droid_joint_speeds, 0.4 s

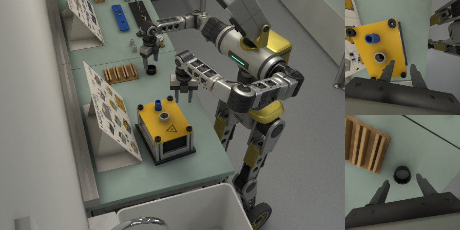R joints -48 51 54 119 -112 101 69, 210 -500 62, 0 1 -100, -96 -29 0, 71. L joints 107 6 -92 97 -73 88 -37, 354 -53 225, 1 0 -100, -79 61 -1, 42. Torso joints 475. Base. Camera 1179 963 1475, -42 -56 -72, -80 61 0

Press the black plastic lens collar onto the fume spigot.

[0.00, 0.00, 0.00, 0.00, 0.00, 0.00, 0.00, 0.35, 0.10, 0.67, -0.03, 0.97, 0.05, -0.12, 0.92, 0.62, -0.001, 0.000, 0.000, 0.000]
